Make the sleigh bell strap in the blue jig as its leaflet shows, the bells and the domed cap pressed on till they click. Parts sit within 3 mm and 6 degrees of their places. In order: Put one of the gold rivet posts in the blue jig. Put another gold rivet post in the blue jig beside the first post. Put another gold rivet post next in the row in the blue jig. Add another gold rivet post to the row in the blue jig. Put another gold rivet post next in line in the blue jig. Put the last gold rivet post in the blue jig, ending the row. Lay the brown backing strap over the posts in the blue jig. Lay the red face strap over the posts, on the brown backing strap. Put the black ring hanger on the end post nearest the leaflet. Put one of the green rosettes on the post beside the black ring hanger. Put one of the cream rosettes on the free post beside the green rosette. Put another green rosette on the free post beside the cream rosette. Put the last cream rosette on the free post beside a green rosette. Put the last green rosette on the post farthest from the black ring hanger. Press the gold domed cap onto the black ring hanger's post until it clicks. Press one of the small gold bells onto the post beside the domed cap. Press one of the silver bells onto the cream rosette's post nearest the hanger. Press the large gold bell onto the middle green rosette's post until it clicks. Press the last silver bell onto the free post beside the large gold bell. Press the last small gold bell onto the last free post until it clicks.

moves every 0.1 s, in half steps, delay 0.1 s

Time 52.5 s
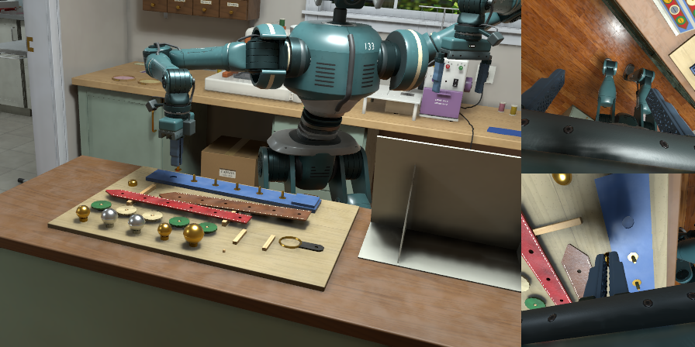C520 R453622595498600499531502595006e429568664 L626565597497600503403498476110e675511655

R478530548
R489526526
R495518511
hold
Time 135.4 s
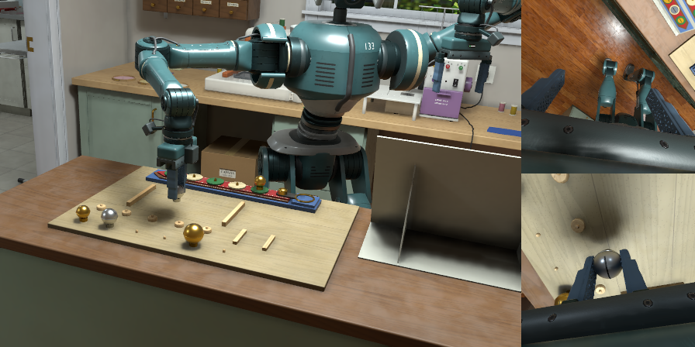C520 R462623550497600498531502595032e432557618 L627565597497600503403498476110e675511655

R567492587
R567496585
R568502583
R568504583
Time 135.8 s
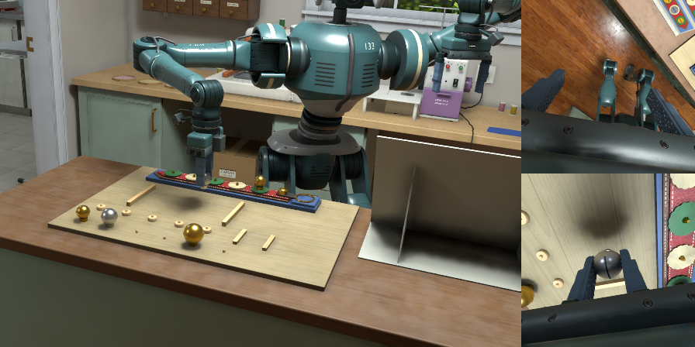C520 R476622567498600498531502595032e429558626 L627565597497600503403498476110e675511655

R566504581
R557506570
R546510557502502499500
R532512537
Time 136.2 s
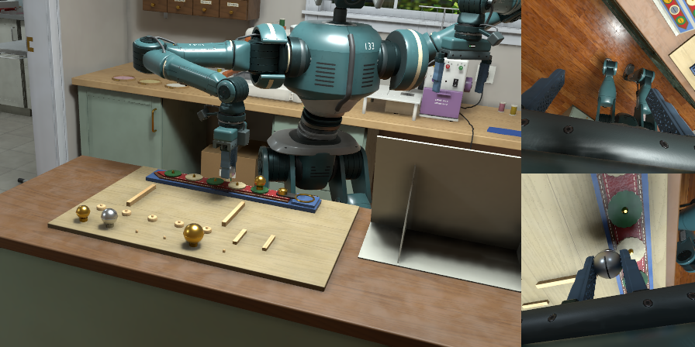C520 R489623584498600499531502595032e429558628 L627565597497600503403498476110e675511655

R519510521
R508506508
hold
hold
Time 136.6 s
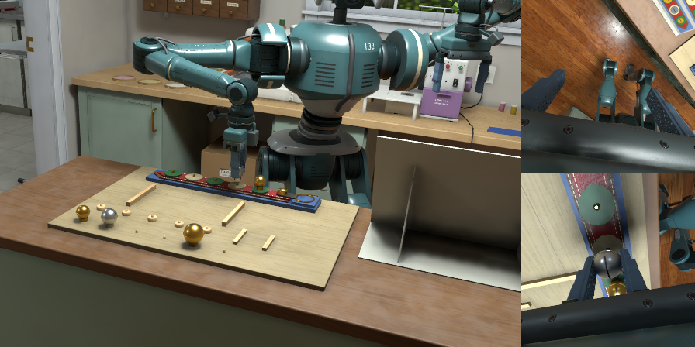C520 R494625589498600499532501595032e429558626 L627565597497600503403498476110e675511655

R500500500
hold
R500502500
R500506500
R500512500
R500516500
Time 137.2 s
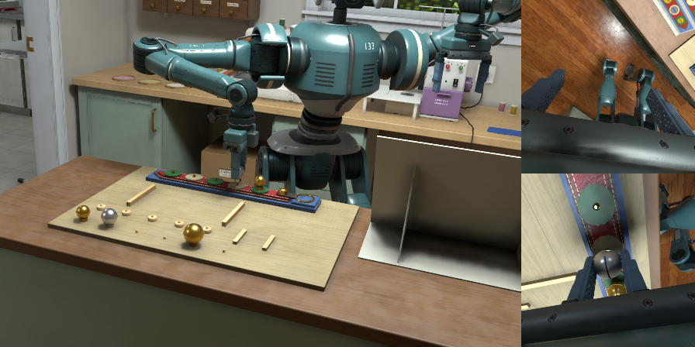C520 R494626589498600499532501595032e429558626 L627565597497600503403498476110e675511655

R500518500
R500518500498500500500
hold
R500510502
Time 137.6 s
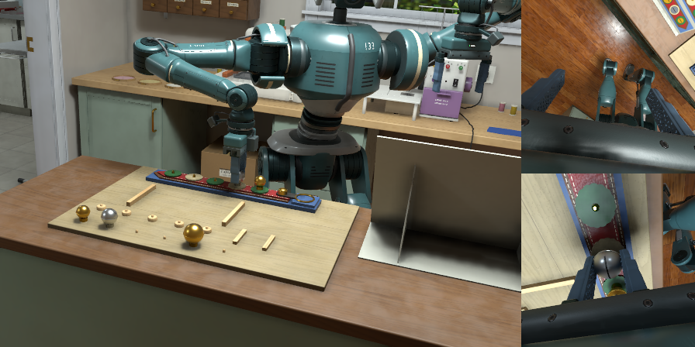C520 R494628589498600499532502595032e429559626 L627565597497600502403498476110e675511655

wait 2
R500504500
R500500500
R500496500
R500492500
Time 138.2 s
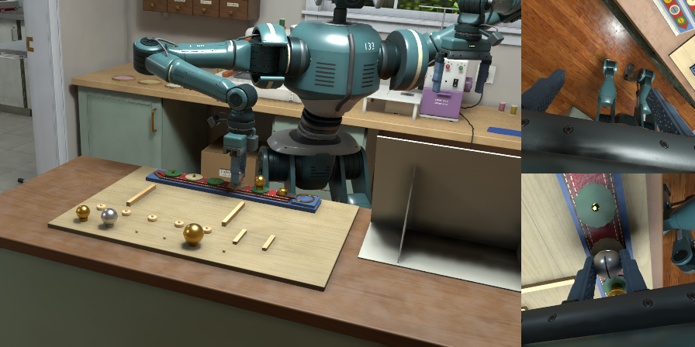C520 R494628589498600499532502595032e429559626 L627565597497600503403498476110e675511655

R500492500
hold
hold
R500502500
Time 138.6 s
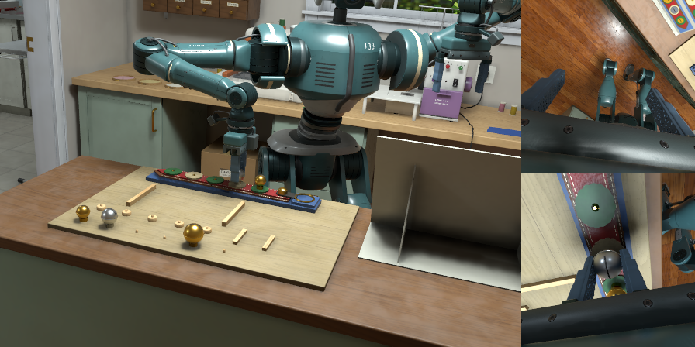C520 R494627589498600499532502595032e429559626 L626565597497600503403498476110e675511655

R500506500
hold
R500502500500500500514
R500500500500500500513
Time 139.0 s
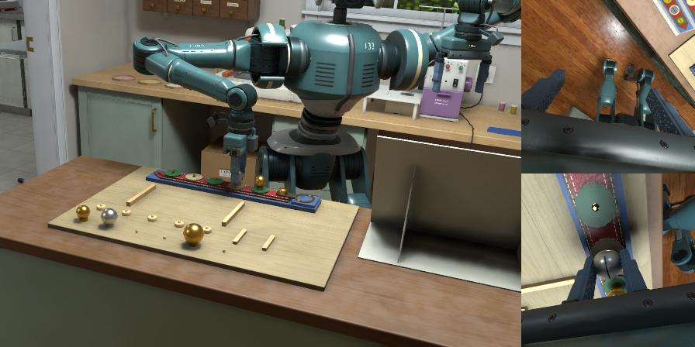C520 R494628589498600499532502595033e429559626 L626565597497600503403498476110e675511655

hold
R500500500
R500498500
R500488500
R500476502500500500511
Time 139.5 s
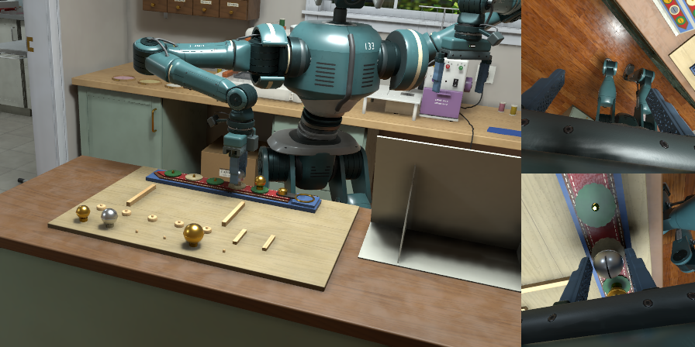C520 R494628589498600499532502595045e429559626 L626565597497600503403498476110e675511655

R501464502
R501456496
R492456465
R482462432
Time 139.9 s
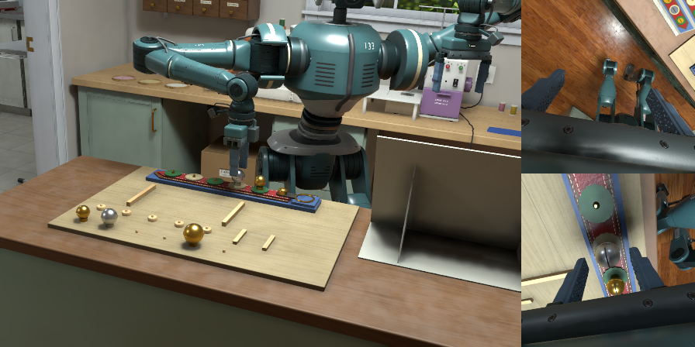C520 R494621589498600499532502595056e429558627 L627565597497600503403498476110e675511655

R474476405
R471486394
R468494387500502500500
R468498387
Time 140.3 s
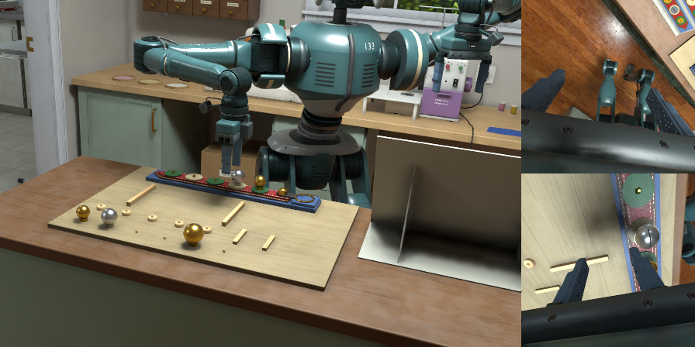C520 R489615572498600499532501595056e431557620 L627565597497600503403498476110e675511655

R470502387e530490439 Le500500500
R473506386
R473508384
R471514386
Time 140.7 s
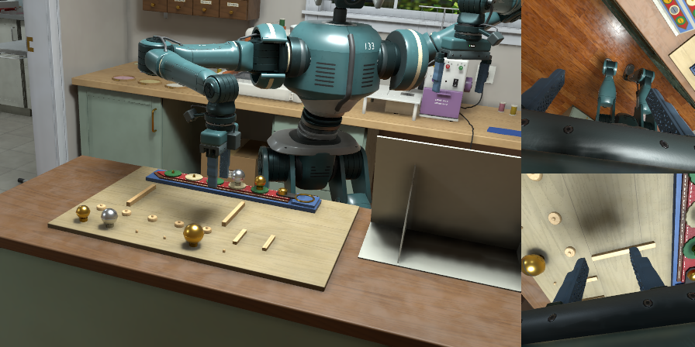C520 R483615548499600500533501595056e437556608 L626565597497600503403498476110e675511655

R470518387
R473522394
R475524409
R480522431
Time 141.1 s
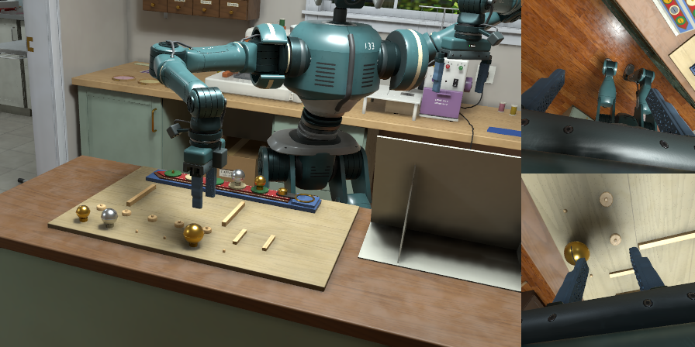C520 R477618525499600500533500595056e448556594 L626565597497600502403498476110e675511655

R486522455
R494522476
R496514491
R499506498500502502500
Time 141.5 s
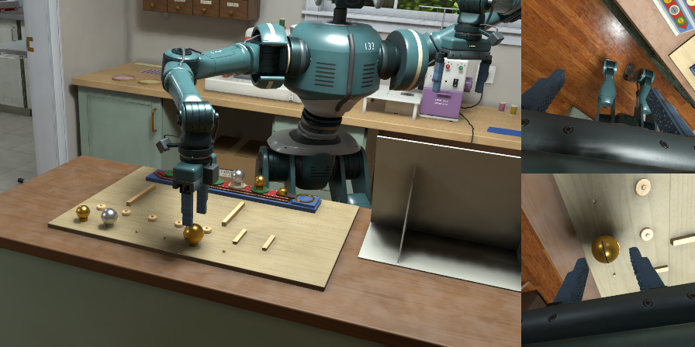C520 R474623515499600500533501595056e455559587 L627565597497600503403498476110e675511655

hold
R500500500
R500502500
R500512500500496500500
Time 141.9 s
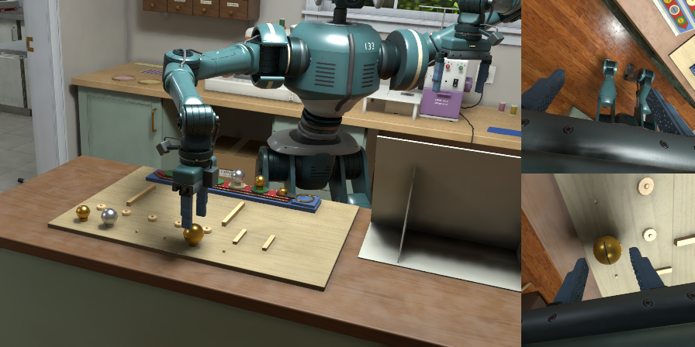C520 R474623514498600499533501594056e456559587 L627565597497600503403498476110e675511655

R500526498500494500500
R502534499
R502538500
R500534500
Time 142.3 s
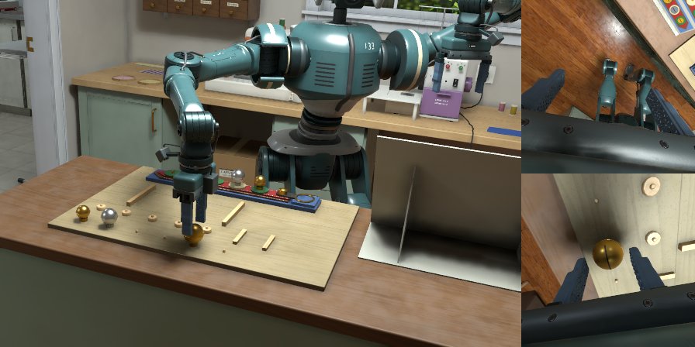C520 R474628514498600499531501595056e457561586 L626565597497600503403498476110e675511655

R498524500
R500512500
hold
hold
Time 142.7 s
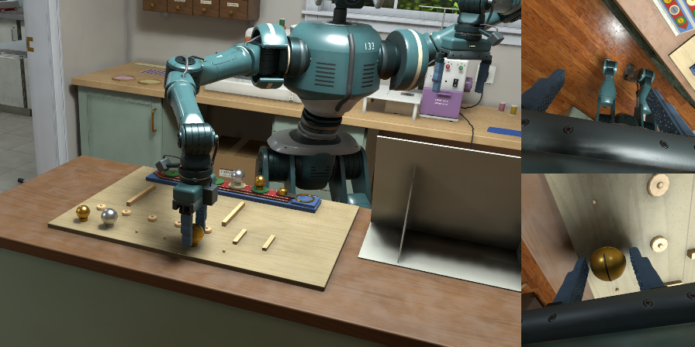C520 R474633514498600499531501595056e457563586 L626565597497600503403498476110e675511655

R500500498500500500460
R500500498500500500460
R500500500500500500460
R500500502500500500460
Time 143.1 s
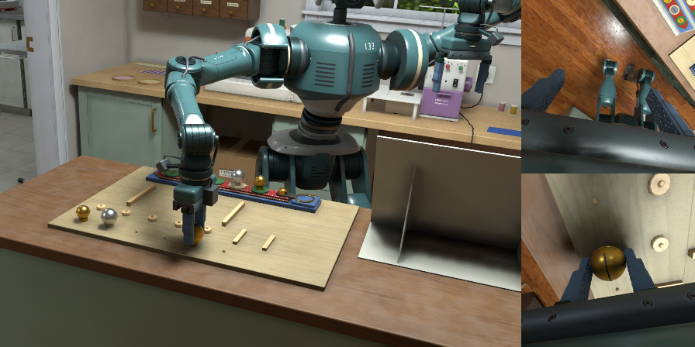C520 R475633514498600499531501595040e457563586 L627565597497600503403498476110e675511655

R500500500500500500490
R500500500500500500490
R500498500500500500490
R500488500
R499474504
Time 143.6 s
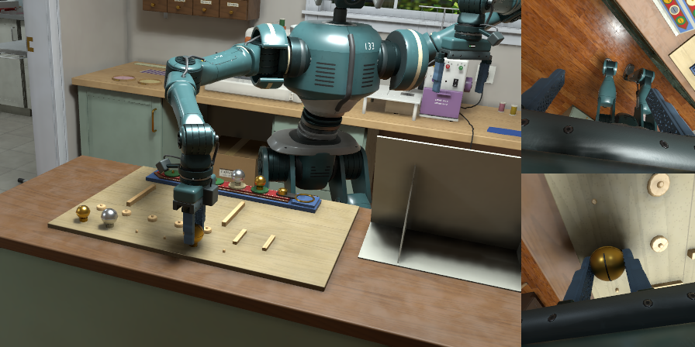C520 R474633514498600499531501595039e457563586 L627565597497600503403498476110e675511655

R500464523
R502462548
R504464575
R503470596e434478568 Le500500500
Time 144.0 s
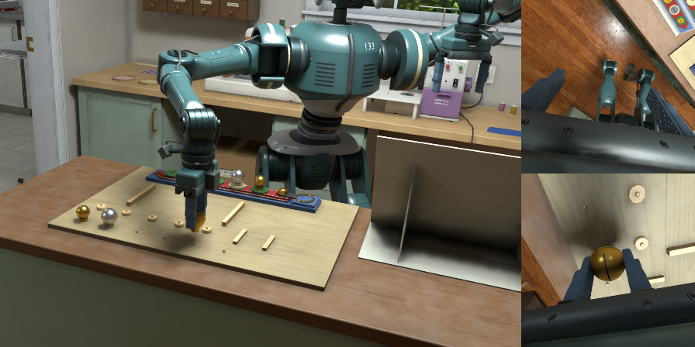C520 R475626521498600499531502595039e452560590 L627565597497600503403498476110e675511655

R505478604
R509486605
R511490606
R510492608
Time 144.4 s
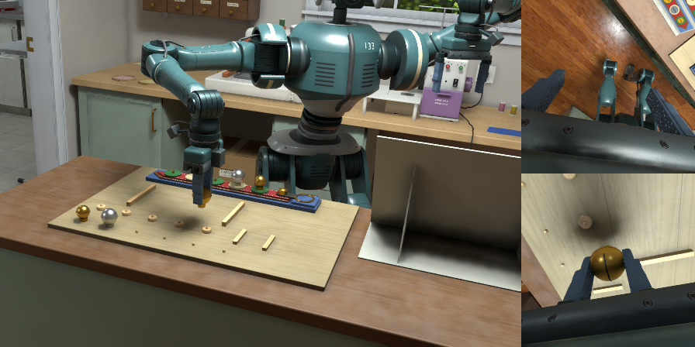C520 R476622542498600499531502595039e439557605 L626565597497600503403498476110e675511655

R508494609
R508498609
R509500605
R507500605
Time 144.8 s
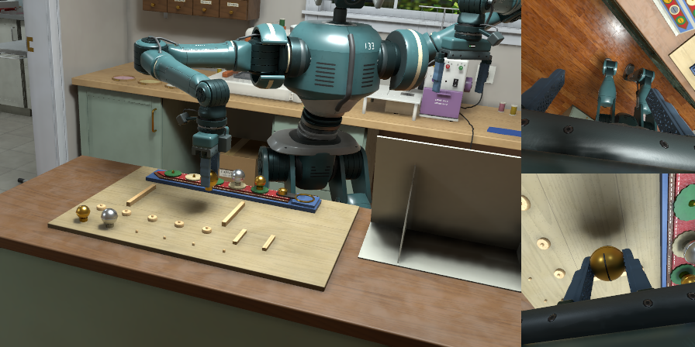C520 R478620564498600499531502595039e431558621 L626565597497600503403498476110e675511655

R505502604
R503506602e488504581
R503510587e492506574
R504510567
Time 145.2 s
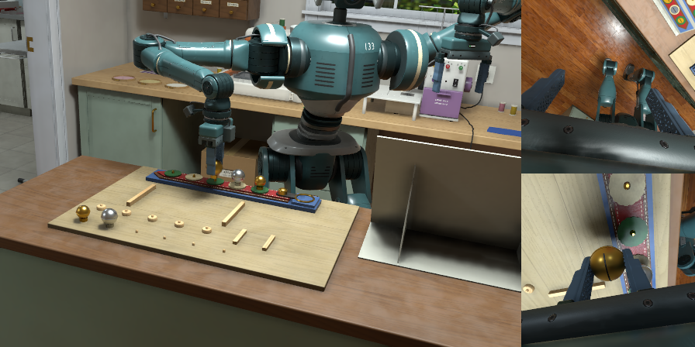C520 R479621586498600499531502595039e427558637 L627565597497600503403498476110e675511655

R503512544
R500514525
R500508510500502500500
hold
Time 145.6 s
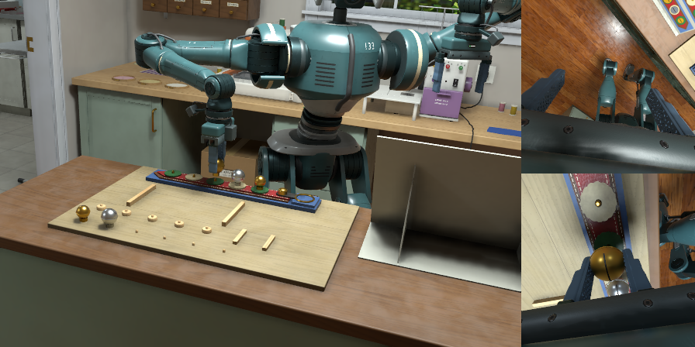C520 R480624594498600499531501595039e426558646 L627565597497600503403498476110e675511655

hold
hold
R500504500
R498510500
R498516501
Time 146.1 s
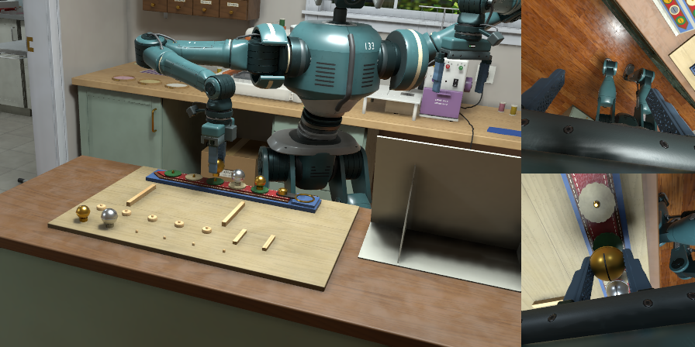C520 R480624594498600499532502595039e426558646 L627565597497600503403498476110e675511655

R500518502
R500518500
R500516498
R500512498
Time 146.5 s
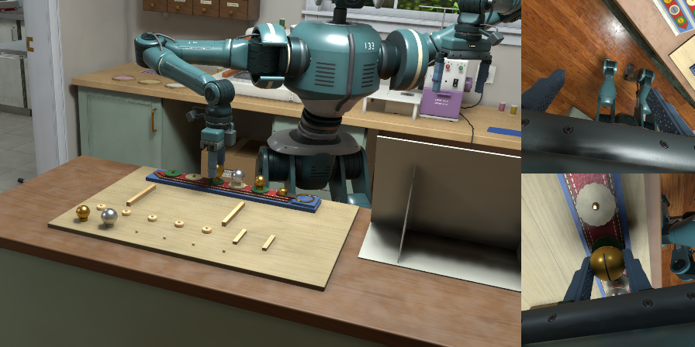C520 R480627594498600499532502595039e426558646 L627565597497600503403498476110e675511655

hold
hold
R498506500
R498502500500500498500
